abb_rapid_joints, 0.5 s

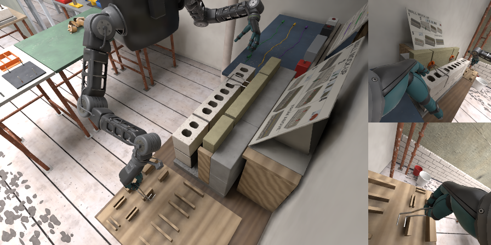R joints 17 38 -14 90 4 -109 103, 493 -495 865, 1 0 -100, -17 -99 0, 0, tips 16 41 124, 24 51 125, 6 49 125, -10 41 60. L joints -29 34 45 122 103 -86 -5, 323 370 1040, -13 -70 -70, -96 27 -9, 96, tips 15 12 123, 21 -106 124, 4 -106 125, -13 -107 122. Torso joints 401. Base. Camera 905 -542 1672, -50 39 -78, 67 74 -6
T_ROB_R: MoveAbsJ [17.2,37.6,-14.3,90.1,3.8,-108.9,102.6], vmax, fine, tool0;
T_ROB_R: g_MoveTo 0.0;
T_ROB_R: Set_thumb [15.8,40.8,123.8];
T_ROB_R: Set_index [23.9,51.2,125.3];
T_ROB_R: Set_middle [6.4,48.6,125.0];
T_ROB_R: Set_ring [-9.8,41.4,59.9];
T_ROB_L: MoveAbsJ [-29.1,34.3,45.4,121.8,102.8,-85.6,-5.1], vmax, fine, tool0;
T_ROB_L: g_MoveTo 96.0;
T_ROB_L: Set_thumb [15.1,12.0,123.1];
T_ROB_L: Set_index [21.1,-105.7,124.2];
T_ROB_L: Set_middle [4.0,-106.2,125.3];
T_ROB_L: Set_ring [-12.5,-106.9,121.5];
Set_torso [400.6];
Set_base [0.0,0.0,0.0];

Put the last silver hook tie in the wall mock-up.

T_ROB_R: MoveAbsJ [10.6,40.7,-13.0,94.3,5.3,-103.1,99.7], vmax, fine, tool0;
T_ROB_R: Set_thumb [15.7,43.9,122.7];
T_ROB_R: Set_index [23.5,49.8,124.8];
T_ROB_R: Set_middle [6.1,46.7,124.0];
T_ROB_R: Set_ring [-9.8,41.3,59.5];
T_ROB_L: Set_thumb [15.0,12.0,123.1];
T_ROB_L: Set_index [21.1,-105.6,124.2];
Set_base [0.0,-0.1,0.0];
